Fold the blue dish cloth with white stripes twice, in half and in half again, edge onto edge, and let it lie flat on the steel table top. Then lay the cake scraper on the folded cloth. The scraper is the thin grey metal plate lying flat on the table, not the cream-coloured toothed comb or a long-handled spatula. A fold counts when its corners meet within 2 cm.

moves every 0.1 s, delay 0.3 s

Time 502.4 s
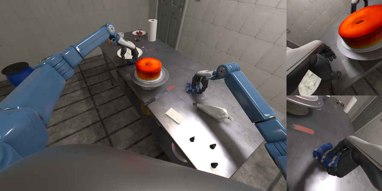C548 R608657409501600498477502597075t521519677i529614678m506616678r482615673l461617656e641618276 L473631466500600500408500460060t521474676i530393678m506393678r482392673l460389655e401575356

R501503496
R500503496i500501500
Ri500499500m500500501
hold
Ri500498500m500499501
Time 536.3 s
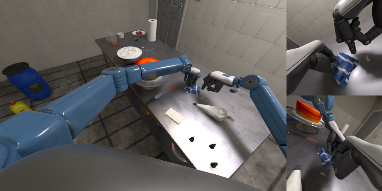C548 R611645398474594523462468587000t530562614i525567677m509562606r486557594l469555584e649623252 L598657418512599497425507434000t521436675i532425678m506430677r482431672l461427655e465590356

hold
R499500500
R496506499501500500500 L498504498
R492513499
R491517499
R492516500501500500500
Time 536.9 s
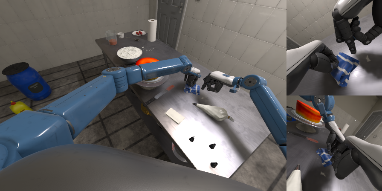C548 R611645398474594523462468587000t530562614i525567677m509562606r486557594l469555584e649623252 L598658419512599497425507434000t522436675i532425678m506431677r483431672l461427655e465590356

R495513500
R497511500
R498508501
R498508501
hold
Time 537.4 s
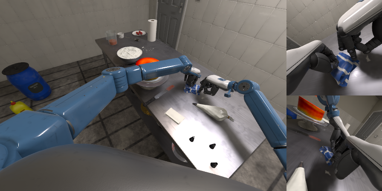C548 R608653398473593524462467586000t530562614i525567677m509562606r486557594l469555584e646627251 L598658419512599497425507434000t522436675i532425678m506431677r483431672l461427655e465590356

R499501500500501500500
hold
R499499499
hold
hold
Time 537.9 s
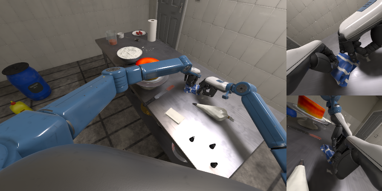C548 R608657399473593525463466586000t530562614i525567677m509562606r486557594l469555584e645628251 L598658419512599497425507434000t522436675i532425678m506431677r483431672l461427655e465590356

hold
R499500499
hold
R499501500
hold
R499500499
R499500499
